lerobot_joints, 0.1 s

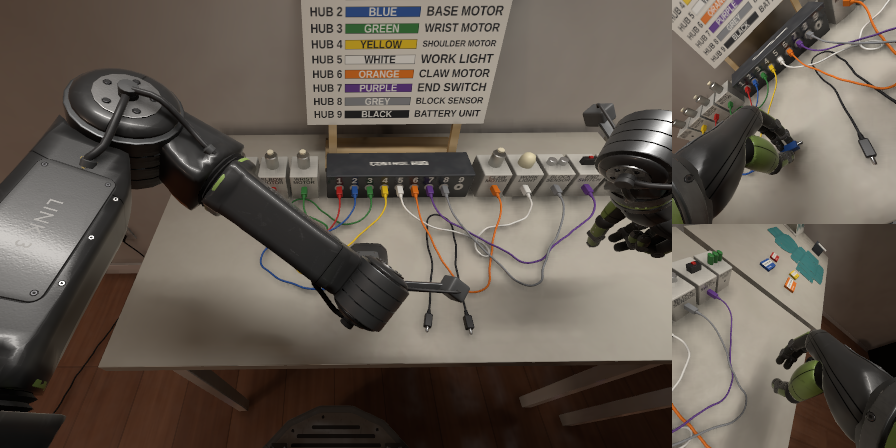R joints 122 71 -129 121 -113 104 -44, 384 -431 143, 3 0 -100, -1 -100 0, 22, tips 15 28 124, 24 66 125, 6 65 125, -10 40 66, -22 39 60. L joints 95 0 -117 118 -133 82 -52, 356 -66 40, 0 -4 -100, -100 3 0, 5, tips 14 -35 124, 23 -57 126, 4 -55 125, -10 -42 56, -22 -42 51. Torso joints 391. Base. Head 0 52. Camera 98 -3 553, 62 0 -79, 0 -100 0
{"right_j1.pos": 121.8, "right_j2.pos": 71.2, "right_j3.pos": -128.9, "right_j4.pos": 120.5, "right_j5.pos": -112.6, "right_j6.pos": 103.7, "right_j7.pos": -43.9, "right_grip.pos": 23, "right_thumb_x.pos": 15.1, "right_thumb_y.pos": 28.4, "right_thumb_z.pos": 124.2, "right_index_x.pos": 23.7, "right_index_y.pos": 65.5, "right_index_z.pos": 125.4, "right_middle_x.pos": 6.4, "right_middle_y.pos": 65.2, "right_middle_z.pos": 124.9, "right_ring_x.pos": -10.2, "right_ring_y.pos": 39.9, "right_ring_z.pos": 66.3, "right_little_x.pos": -21.7, "right_little_y.pos": 38.7, "right_little_z.pos": 59.7, "left_j1.pos": 94.8, "left_j2.pos": 0.0, "left_j3.pos": -117.1, "left_j4.pos": 117.5, "left_j5.pos": -132.7, "left_j6.pos": 82.4, "left_j7.pos": -52.3, "left_grip.pos": 6, "left_thumb_x.pos": 14.2, "left_thumb_y.pos": -35.4, "left_thumb_z.pos": 124.4, "left_index_x.pos": 22.8, "left_index_y.pos": -57.0, "left_index_z.pos": 125.8, "left_middle_x.pos": 4.0, "left_middle_y.pos": -54.7, "left_middle_z.pos": 124.8, "left_ring_x.pos": -10.2, "left_ring_y.pos": -41.9, "left_ring_z.pos": 56.4, "left_little_x.pos": -21.9, "left_little_y.pos": -41.6, "left_little_z.pos": 51.4, "t1.pos": 391.0, "forward.pos": 0.0, "left.pos": 0.0, "turn_left.pos": 0.0, "pan.pos": 0.0, "tilt.pos": 51.9}

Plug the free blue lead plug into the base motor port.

{"right_j1.pos": 121.8, "right_j2.pos": 71.2, "right_j3.pos": -128.9, "right_j4.pos": 120.5, "right_j5.pos": -112.6, "right_j6.pos": 103.7, "right_j7.pos": -43.8, "right_grip.pos": 23, "right_thumb_x.pos": 15.1, "right_thumb_y.pos": 28.2, "right_thumb_z.pos": 124.9, "right_index_x.pos": 23.7, "right_index_y.pos": 65.4, "right_index_z.pos": 125.0, "right_middle_x.pos": 6.4, "right_middle_y.pos": 65.2, "right_middle_z.pos": 124.9, "right_ring_x.pos": -10.3, "right_ring_y.pos": 40.1, "right_ring_z.pos": 65.7, "right_little_x.pos": -21.4, "right_little_y.pos": 38.7, "right_little_z.pos": 59.8, "left_j1.pos": 98.5, "left_j2.pos": 2.1, "left_j3.pos": -112.2, "left_j4.pos": 119.9, "left_j5.pos": -125.9, "left_j6.pos": 86.8, "left_j7.pos": -50.3, "left_grip.pos": 0, "left_thumb_x.pos": 17.9, "left_thumb_y.pos": -64.1, "left_thumb_z.pos": 111.8, "left_index_x.pos": 20.5, "left_index_y.pos": -41.8, "left_index_z.pos": 119.7, "left_middle_x.pos": 5.0, "left_middle_y.pos": -42.7, "left_middle_z.pos": 118.3, "left_ring_x.pos": -10.6, "left_ring_y.pos": -41.5, "left_ring_z.pos": 56.7, "left_little_x.pos": -21.3, "left_little_y.pos": -40.8, "left_little_z.pos": 52.1, "t1.pos": 391.0, "forward.pos": -0.1, "left.pos": 0.0, "turn_left.pos": 0.0, "pan.pos": 0.0, "tilt.pos": 51.9}
